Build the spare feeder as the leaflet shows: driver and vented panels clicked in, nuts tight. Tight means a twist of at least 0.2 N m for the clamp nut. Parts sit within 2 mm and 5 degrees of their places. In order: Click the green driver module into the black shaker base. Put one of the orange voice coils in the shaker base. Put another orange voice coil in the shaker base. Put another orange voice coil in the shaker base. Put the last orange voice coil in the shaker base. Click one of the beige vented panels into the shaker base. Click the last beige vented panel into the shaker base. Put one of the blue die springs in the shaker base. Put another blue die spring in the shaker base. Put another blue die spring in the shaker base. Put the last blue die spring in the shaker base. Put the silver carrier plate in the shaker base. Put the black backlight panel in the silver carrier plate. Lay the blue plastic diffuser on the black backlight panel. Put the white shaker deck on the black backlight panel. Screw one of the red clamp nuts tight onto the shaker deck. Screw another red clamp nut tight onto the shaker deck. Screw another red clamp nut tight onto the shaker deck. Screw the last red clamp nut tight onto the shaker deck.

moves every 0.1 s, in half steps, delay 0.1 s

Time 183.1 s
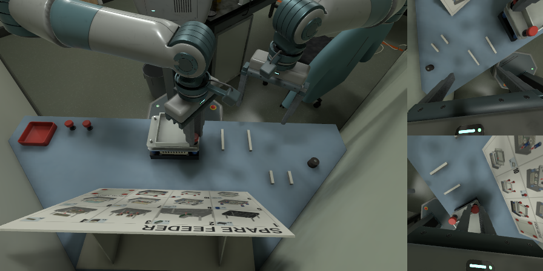C556 R495617329500600500438500422024e415546358 L544614350500600500412500548128e615553396

R499502502500500500500
hold
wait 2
R499502502500544500500
R499502502500590500500e506490502
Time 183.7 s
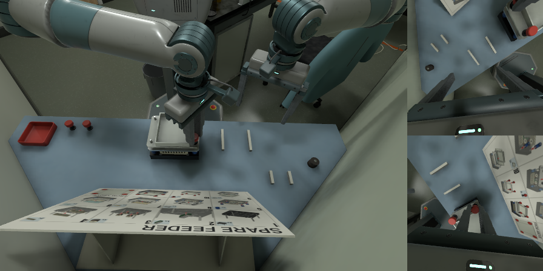C556 R495617329500600500438500422024e415546358 L544614350500600500412500548128e615553396

R499502502500626500500
R499502502500638500500
R499502502500642500500
R499502502500644500500
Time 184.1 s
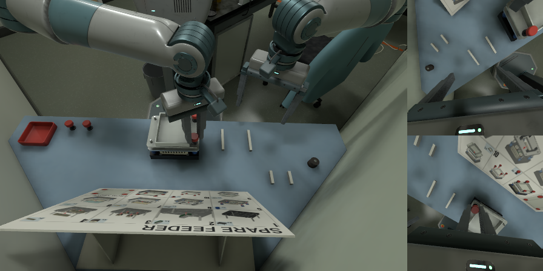C556 R495617328500600500405500467024e415543358 L544614350500600500412500548128e615554396

R499502502500644500500
R499502502500646500500
R499502502500646500500e508484503
R499502502500646500500
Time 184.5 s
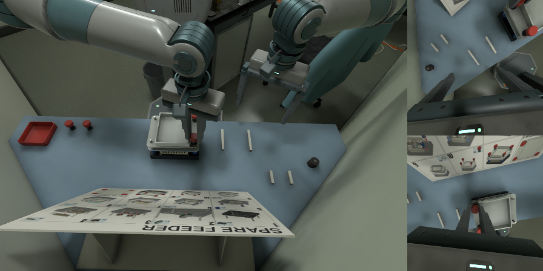C556 R495617328500600500411500545024e416541359 L544614350500600500412500548128e615554396

R499502502500644500500
R499502502500644500500
R499502502500644500500e511480505
R499502502500646500500
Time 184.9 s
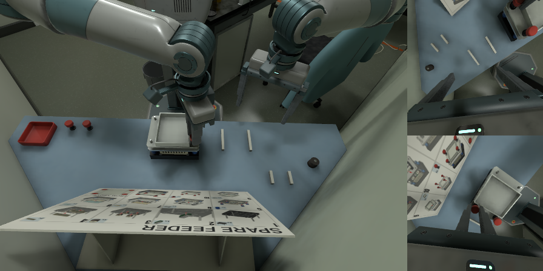C556 R495617328500600500471500596024e417538359 L544614350500600500412500548128e615553396

R499502502500646500500
R499502502500646500500
R499502502500644500500
R499502502500644500500
